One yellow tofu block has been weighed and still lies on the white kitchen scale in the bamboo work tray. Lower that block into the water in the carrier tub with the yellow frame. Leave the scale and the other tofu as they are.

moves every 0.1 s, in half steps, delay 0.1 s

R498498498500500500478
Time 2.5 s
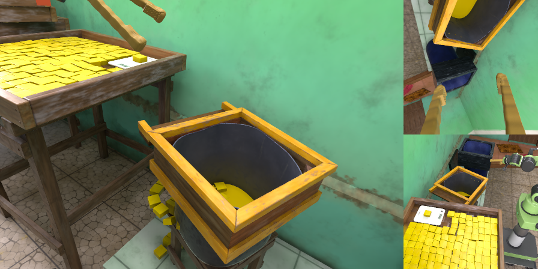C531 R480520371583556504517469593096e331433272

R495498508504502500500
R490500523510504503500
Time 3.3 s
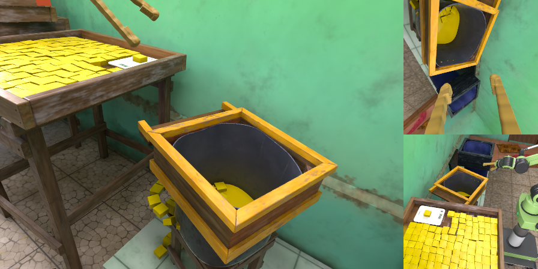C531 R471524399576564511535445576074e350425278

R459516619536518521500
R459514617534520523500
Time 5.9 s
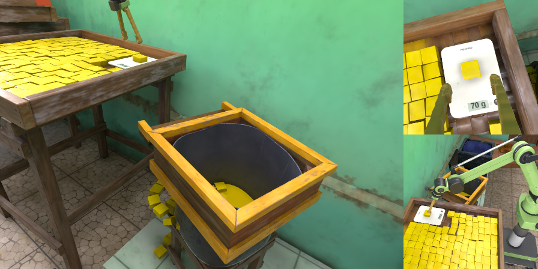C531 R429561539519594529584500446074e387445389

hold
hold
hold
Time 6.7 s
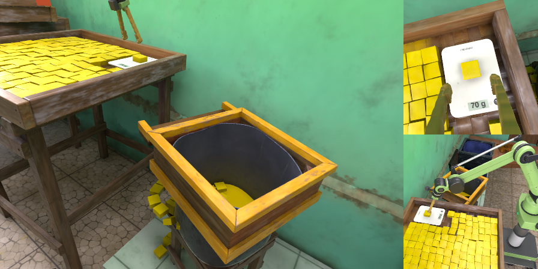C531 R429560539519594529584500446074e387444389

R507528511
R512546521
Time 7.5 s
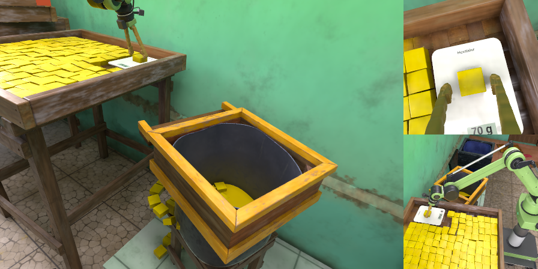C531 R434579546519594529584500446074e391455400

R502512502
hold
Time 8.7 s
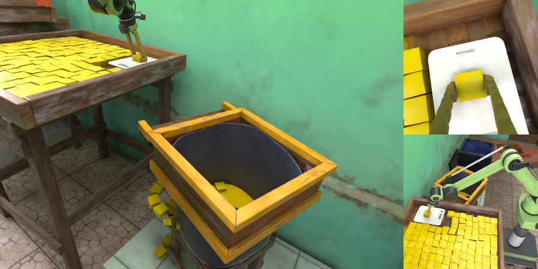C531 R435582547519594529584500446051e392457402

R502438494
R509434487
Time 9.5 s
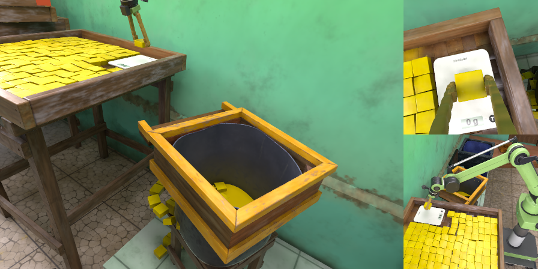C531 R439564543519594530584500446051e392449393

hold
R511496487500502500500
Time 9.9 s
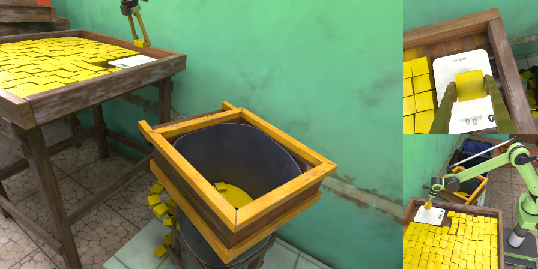C531 R440564542520594529584500446051e392448393

R574498430500516500500
R587496417500520500500
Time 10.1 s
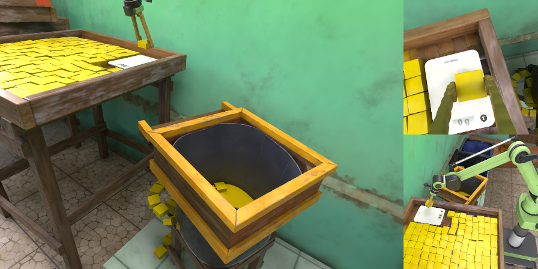C531 R446564537520594529582500443051e394447390

R591496415498522500500
R591498415498524500500
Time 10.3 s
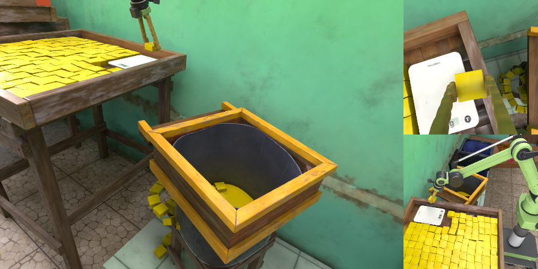C531 R456564528522593528577501437051e397444385

R591496415498526498500
R591494415498526498500
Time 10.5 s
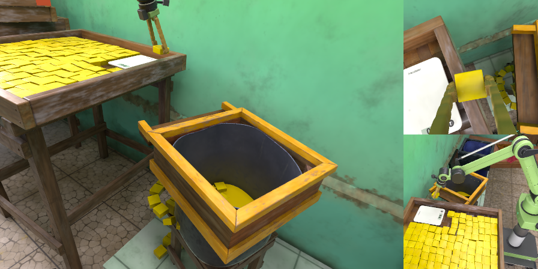C531 R466564518524594525571501430051e399441381

R591496415500528498500
R593498415500528500500
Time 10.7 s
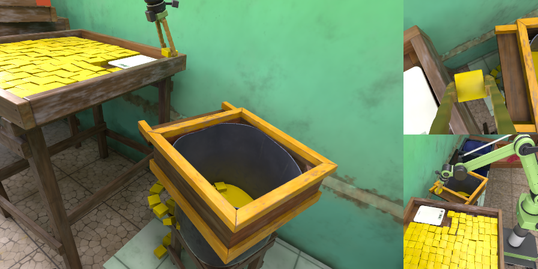C531 R476564509527594523564500423051e402440377

R591496413498528500500
R591498415498530498500
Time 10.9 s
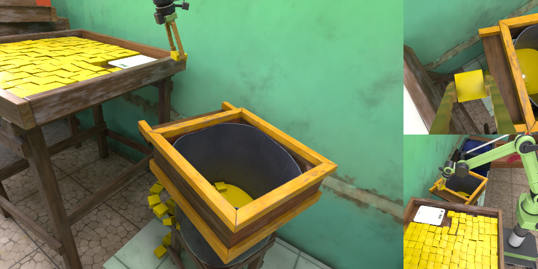C531 R487564499529594520556501417051e405438373

R591498415498532498500
R591500413498532498500
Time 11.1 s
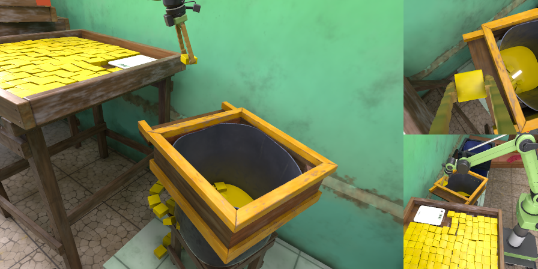C531 R497564490531594517546501411051e408438371

R591504415498532498500
R589508415500532498500
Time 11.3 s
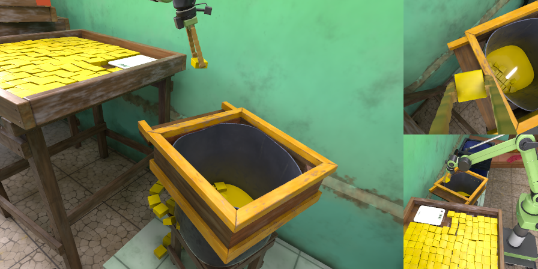C531 R507565480532594512535500406051e411437368

R589514417500532500500
R589524417498532500500
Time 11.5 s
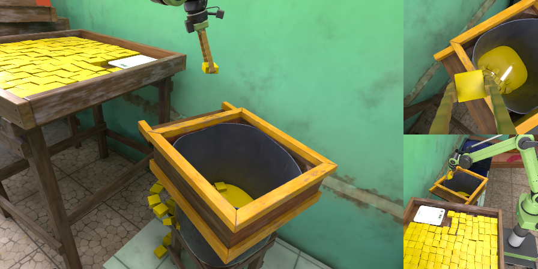C531 R517566471534594509523501403051e415438366

R587532419498532498500
R584540420498532498500
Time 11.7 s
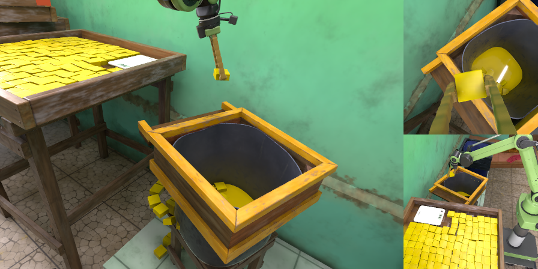C531 R528569462534594504511501401051e419440365

R580548422498532498500
R576560428498532500500
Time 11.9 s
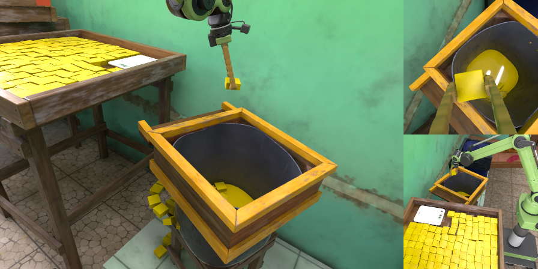C531 R537573453535594500499500400051e425442365

R572570431500532500500
R565582439500530498500
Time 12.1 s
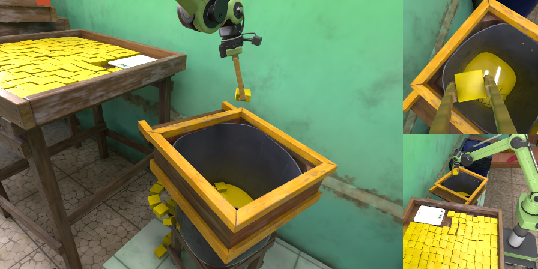C531 R546580445534594495486500401051e431446366

R556592446498530498500
R546600455498530500500
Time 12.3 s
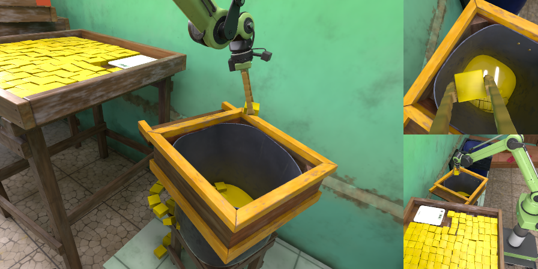C531 R553590438534594492475501403051e438452367

R539606463500528500500
R530612470500526500500
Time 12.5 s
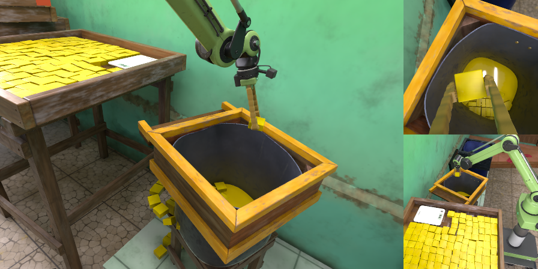C531 R559601433533594487464500407051e445459370

R522614478500526500500
R513618485500524500500
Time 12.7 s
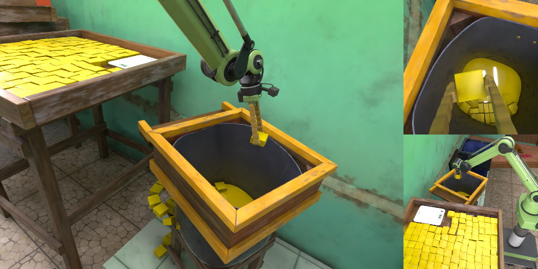C531 R562614429531594484454500411051e452467373

R507618489500522500500
R504618494500522500500
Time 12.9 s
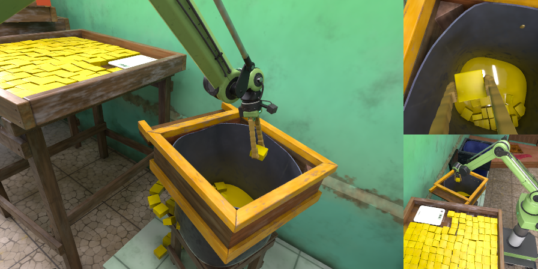C531 R564628428530594481446500416051e458477376

R502620498500520500500
R498620500500516500500
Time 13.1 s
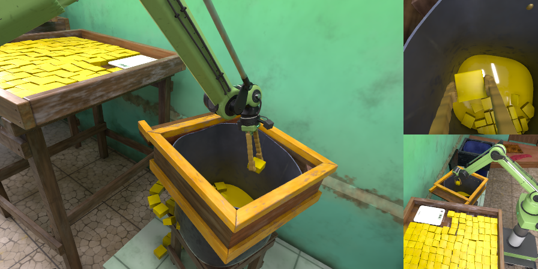C531 R565641427528594479439500421051e463487380

R498616500500510500500
R500602500
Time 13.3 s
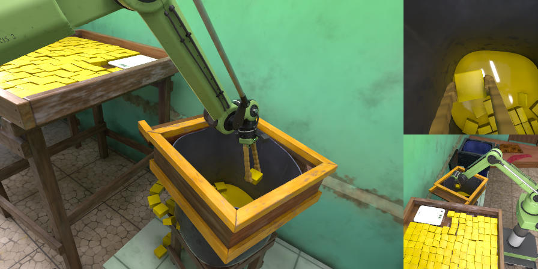C531 R565655427527593477434500425051e466499383

R500584500500502502500
R498556498
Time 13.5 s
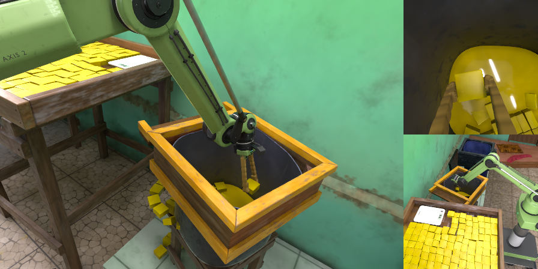C531 R565667427527593476433500426051e469509385

R500532498502500500500
R500512500
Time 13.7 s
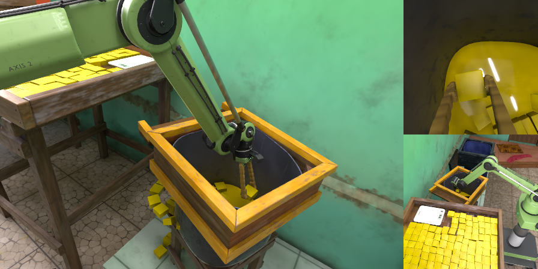C531 R565675427526594476432499427051e470515386

R500502500
hold
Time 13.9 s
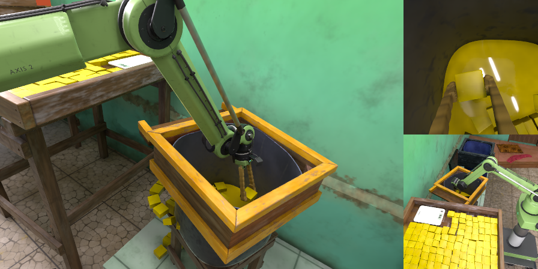C531 R565677427526594476432500426051e471517386

hold
hold
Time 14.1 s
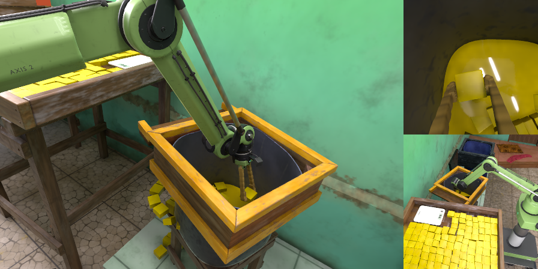C531 R565677427526594476432500426051e471517386

hold
hold
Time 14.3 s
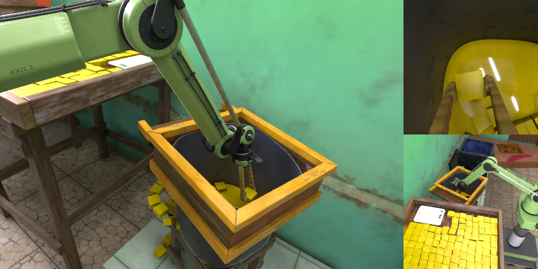C531 R565677427526594476432500426051e471517386

R500498500
hold
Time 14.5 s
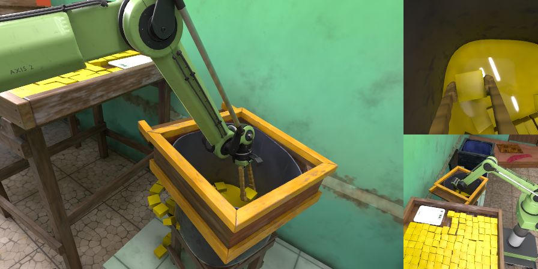C531 R565677427526594476432500426051e471517386

hold
hold
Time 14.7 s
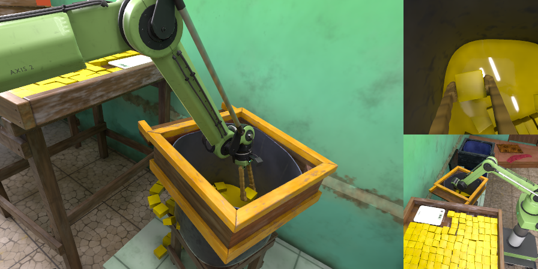C531 R565677427526594476432500426051e471517386

R500500500
R500512500e503552508
R500530498e503568508
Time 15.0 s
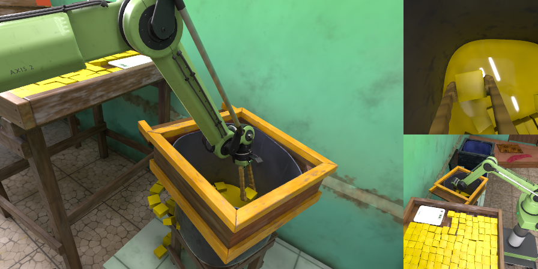C531 R565677427526594476432500426051e471517386

R500542498e503580508
R500544500e503582508
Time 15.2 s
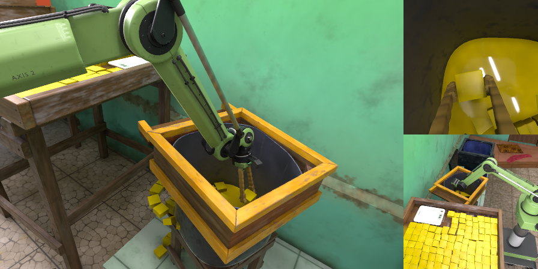C531 R565681427526594476432500426051e471521386

R498534500e502574506
R498532500e502572506
